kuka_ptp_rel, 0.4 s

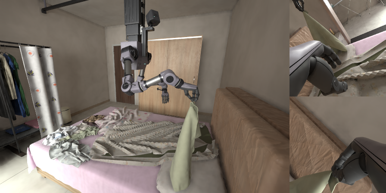R joints 15 33 103 50 -58 -15, 598 -370 1165, 35 14 -93, 86 35 37, 0, tips 13 39 123, 20 47 125, 5 50 127, -11 47 122, -28 49 110. L joints -22 5 122 47 -82 -64, 286 153 957, 1 -16 -99, -37 91 -16, 44, tips 15 -17 125, 23 -76 125, 5 -76 125, -13 -76 121, -34 -77 109. Torso joints 657. Base. Camera 579 -1196 1380, -35 90 -25, 93 37 1

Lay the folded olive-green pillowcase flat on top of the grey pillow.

R: PTP_REL {A1 -8.40, A2 -2.42, A3 4.41, A4 -7.30, A5 2.50, A6 3.95}
L: PTP_REL {A1 0.01, A2 -0.09, A3 -0.02, A4 -0.06, A5 -0.03, A6 -0.04}
L: GRIP(43.9)
